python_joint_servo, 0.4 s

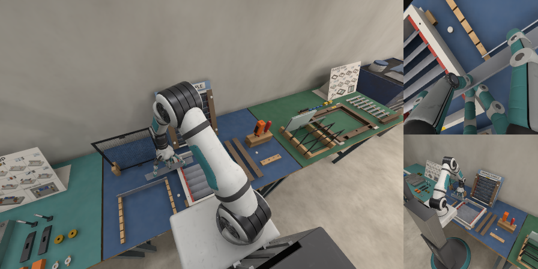R joints -17 45 103 8 51 12, 483 162 114, -33 1 -94, 94 -2 -33, 0, tips 0 -7 146, 90 -29 145, 4 5 150, -6 6 146, -89 -29 145. Torso joints 830. Base. Camera 14 157 922, 59 -26 -77, -40 -92 0
arm.servo_j([-0.304, 0.778, 1.789, 0.137, 0.896, 0.217])
arm.gripper.move(0.000)
arm.move_thumb(0.000, -0.007, 0.146)
arm.move_index(0.090, -0.029, 0.145)
arm.move_middle(0.004, 0.005, 0.150)
arm.move_ring(-0.006, 0.006, 0.146)
arm.move_little(-0.089, -0.029, 0.145)
torso.move(0.830)
base.move(0.000, 0.000, 0.000)

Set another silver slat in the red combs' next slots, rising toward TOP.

arm.servo_j([-0.144, 0.843, 1.696, 0.075, 1.013, 0.108])
arm.gripper.move(0.011)
arm.move_thumb(0.000, 0.012, 0.133)
arm.move_middle(-0.011, -0.016, 0.133)
arm.move_ring(0.005, -0.008, 0.134)
